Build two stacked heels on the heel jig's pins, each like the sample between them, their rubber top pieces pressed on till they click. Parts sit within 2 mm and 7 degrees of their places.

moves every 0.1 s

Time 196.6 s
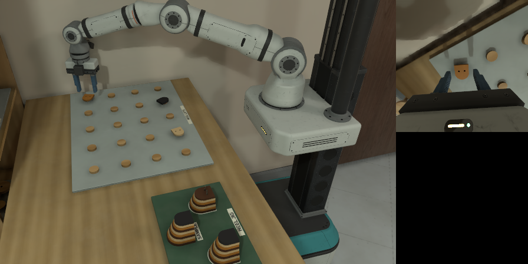C536 R388664551500600500600500491054e478587539

R499507500
R499515499
R499516499
R500511500
hold
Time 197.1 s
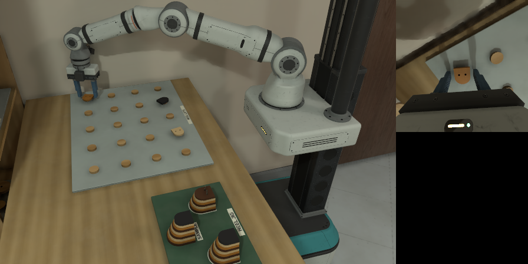C536 R388670550500600500600500491054e477590539

R500502500
R500500500
R500500500500500500475
hold
hold
hold
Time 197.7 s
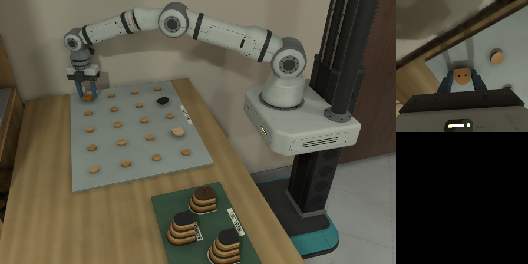C536 R388670550500600500600500491039e477591540

hold
hold
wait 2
R501485499
R504471496
R513462485500501500500
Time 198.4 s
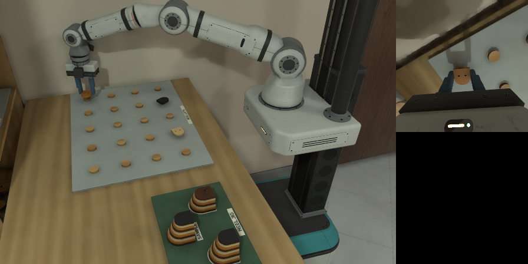C536 R388664550500600500600500491039e479587539

R522462473500503500500
R531467462500505500500
R538476455500508499500
R541485451500511499500
R542491450499513499500
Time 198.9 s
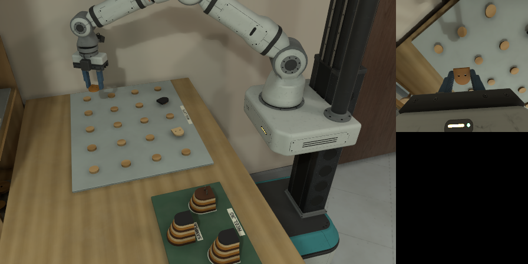C536 R405650529500600501598500479039e492559528

R542495450499514499500
R542497450500515500500
R542498449500515500500
R542499449499515499500
R542500449499515499500
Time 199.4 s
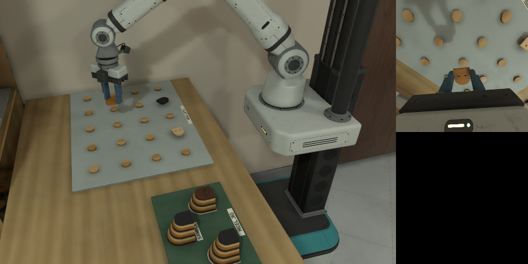C536 R428648502499600500588501453039e507544516

R542500449500515499500
R542499449500515499500
R542499449499515499500
R542500449499515500500
R542500449500515500500
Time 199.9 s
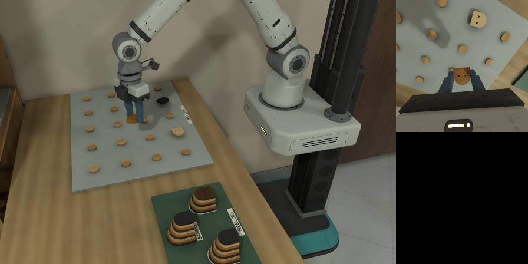C536 R451648475500600500572500431039e520537505

R542499449500515499500
R542499450499515499500
R542500450499515500500
R542500449499515500500
R542499448499514499500
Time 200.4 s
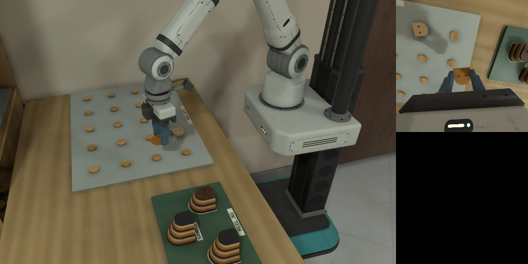C536 R473648448499600500550501413039e531534494

R542500449500514499500
R542500449500512499500
R541500449499509500500
R538500454499506500500
R533500460499504499500
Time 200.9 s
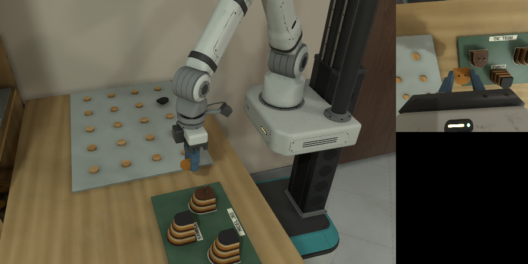C536 R496648422499600500532501405039e540536482

R525500468
R518500478
R510500489500500500500
R503499496
hold
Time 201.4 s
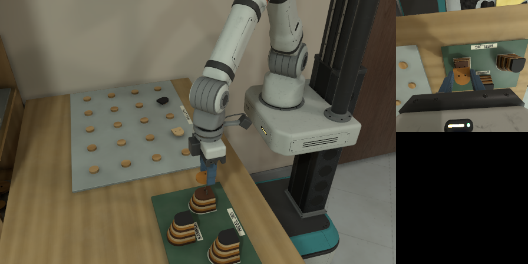C536 R504648412500600500530500405039e543538477

hold
hold
R500508500
R500515500500501499500
R499518500
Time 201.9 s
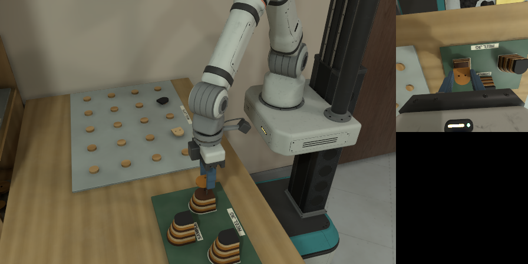C536 R504653412501600500530500404039e542539476

R499516500
R500512500
R501509500
R501509501
R500510501
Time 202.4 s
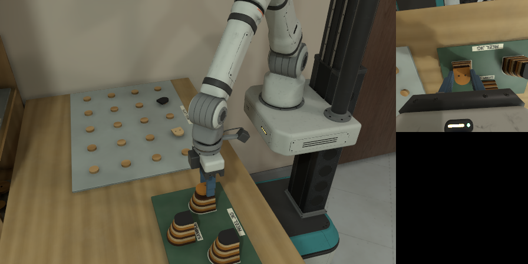C536 R504659412501600500530500404039e540542473

R500509500
R500507500
hold
hold
hold
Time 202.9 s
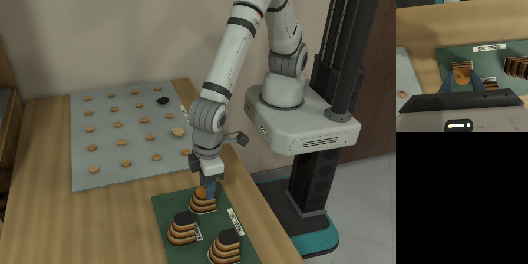C536 R504661412501600500530500404039e539543472

R500500501500500500514
R500500501500500500512
hold
R500500500
hold
hold
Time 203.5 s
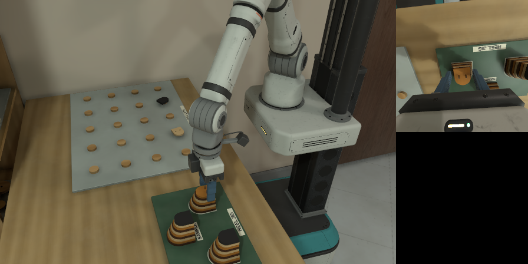C536 R504661412501600500530500404051e539543472

hold
R500487500
R499474503
R494471520500498500500
R488477540500495500500
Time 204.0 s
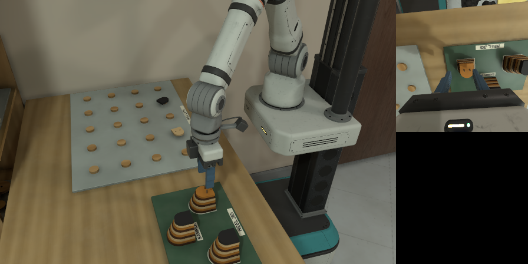C536 R502652418501600500532500405051e541538477

R484487553500484500500
R483495558500472500500
R483500558500463500500
R483501556500458501500
R484501555500456501500
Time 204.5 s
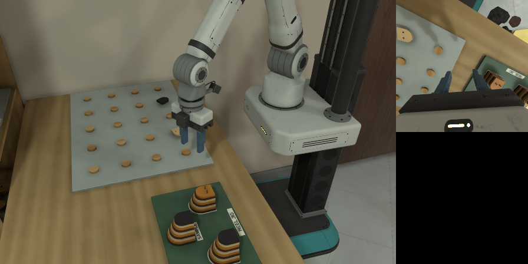C536 R493650448501600499580499440051e541530495

R484502555501456501500
R483503555501456501500
R483504554501455501500
R484507554500455501500
R484511554500458501500
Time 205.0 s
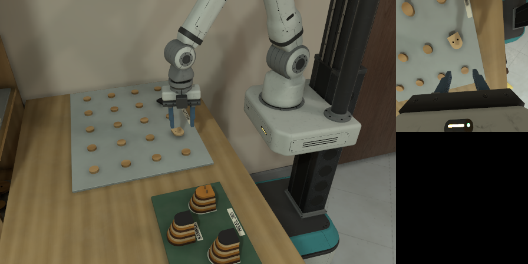C536 R485653477500600499599500517051e539527507

R485517550501465501500
R487523543501474501500
R491525529501486500500
R495522516501495500500
R498514506
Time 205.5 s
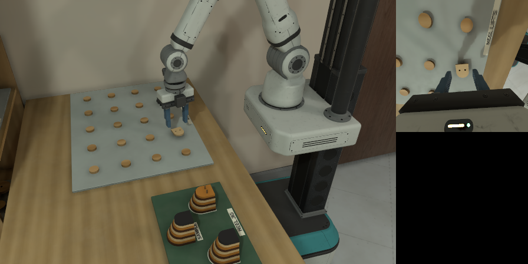C536 R480664493501600500588500547051e530530512

R500505501
hold
hold
hold
R500507500
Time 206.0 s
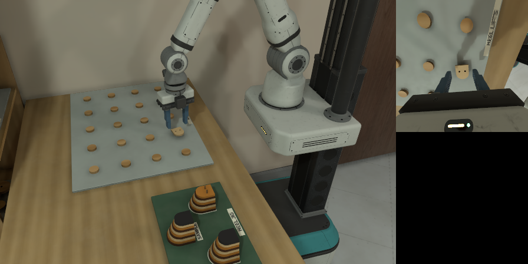C536 R480665493500600500588500547051e529530511

R501514499
R501516499
R500511500
R500506501
R500502500
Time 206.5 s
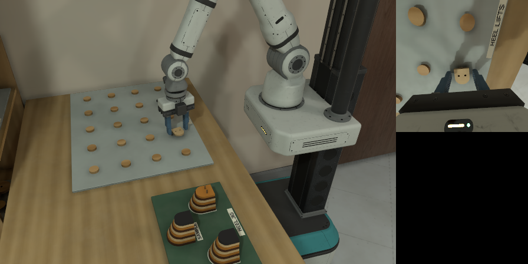C536 R480671493500600500588500547051e525533510

hold
R500499500500500500475
hold
hold
hold
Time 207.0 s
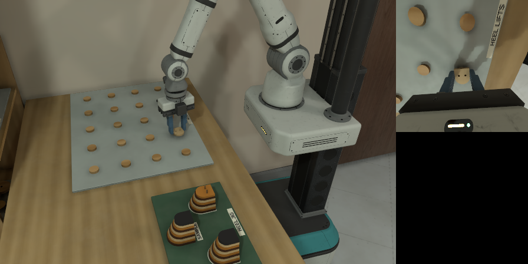C536 R480670493500600500588500547036e525533510

hold
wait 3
R501487499
R501473495500501500500
R505464484500506500500
R509464471500514500500
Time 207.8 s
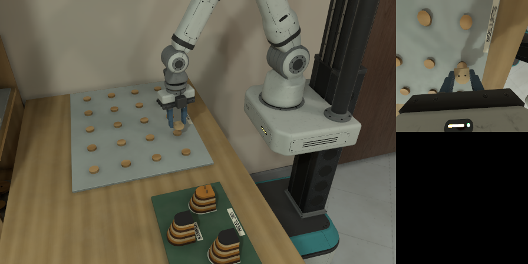C536 R481661490500600500590500544036e532529511

R513470458500525500500
R515478450500534500500
R516486446499539499500
R516491445499541499500
R516495445499541499500
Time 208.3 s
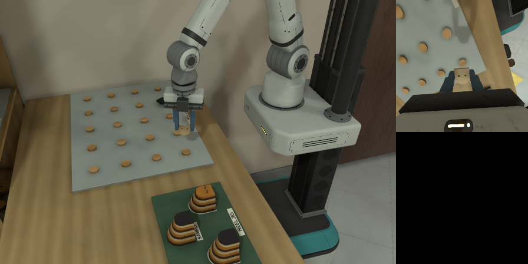C536 R488650464500600501599501484036e541527504

R516497445499541499500
R517499445499542499500
R517501445499542500500
R517501445500541500500
R516501445499539499500
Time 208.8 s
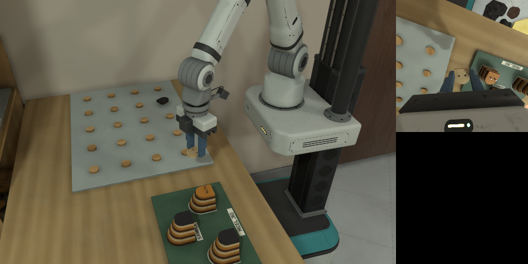C536 R497649435499600501560501420036e542531490

R515501448499530499500
R513501454499520500500
R511501465499511500500
R508501475
R504500487
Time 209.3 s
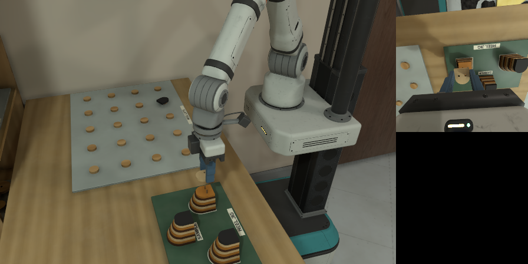C536 R504649413500600500530500405036e543537478

R501500496500500500500
hold
hold
hold
R499507500
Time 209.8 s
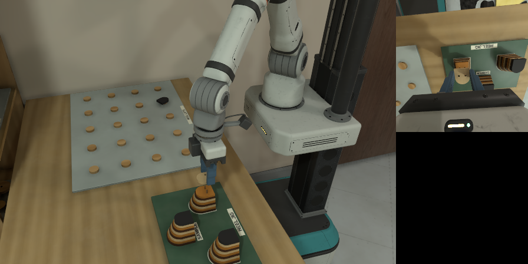C536 R504649412500600500530500405036e543538477

R499514499501499500500
R500516499
R501514500
R501511501
R500509500
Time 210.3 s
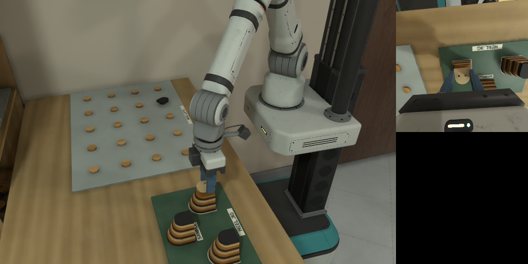C536 R504657412500600501531501405036e541541474

R500509500
R500509501
R500506501
R500502500
hold
hold
